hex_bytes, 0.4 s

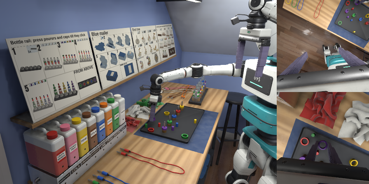R 88 615 1212, -8 100 2, 20 0 98, 36. L 456 210 855, 0 100 0, -12 0 99, 128. Base. Camera 1548, 0 34 94, 100 0 0

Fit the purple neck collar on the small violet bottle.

6EBA1D77A7E78098C0C98800800800800800800000800800800
